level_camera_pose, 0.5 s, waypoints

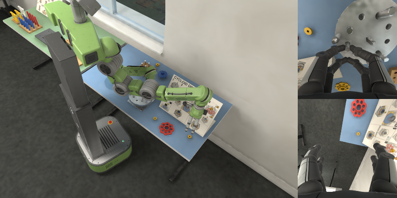R 309 1116 733, 0 100 0, 43 0 90, 126, tips 18 -74 147, 18 74 147, -18 74 147, -18 -74 147. L 49 1351 1122, 0 100 0, -57 0 82, 7, tips 18 11 146, 18 -12 146, -18 -4 145, -18 5 145. Base. Camera 1462, 3 78 63, 100 -4 0
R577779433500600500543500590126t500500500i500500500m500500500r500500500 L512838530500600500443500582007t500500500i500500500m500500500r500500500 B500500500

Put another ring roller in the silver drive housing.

L512835531500600500443500582014t500504500i500496500m500496500r500504500
